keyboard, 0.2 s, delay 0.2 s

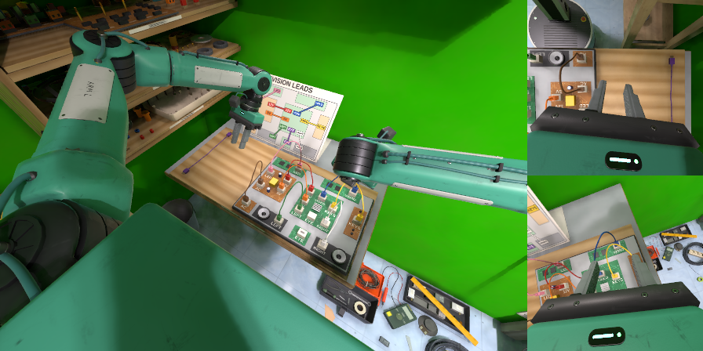R 269 454 385, 44 77 47, 73 0 -68, 55. L -89 485 556, -33 87 -36, -73 0 68, 30. Base. Head 32 50. Camera 704, 0 77 64, 100 0 0

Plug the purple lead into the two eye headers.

L> a17 f11 w3 k1 q1 j1 z3
